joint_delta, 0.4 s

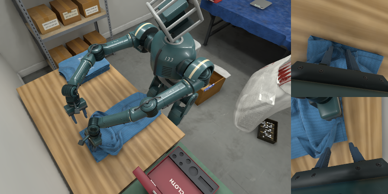R joints 86 20 -88 55 -88 77 -56, 627 -122 938, 11 19 -98, 99 0 11, 54. L joints 76 -9 -97 23 -101 61 -142, 660 16 828, 30 -1 -95, 0 -100 1, 36. Torso joints 402. Base. Camera 696 541 1871, -39 -46 -80, -76 65 0

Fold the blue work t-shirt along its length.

L496496498493498496500500 B500500500
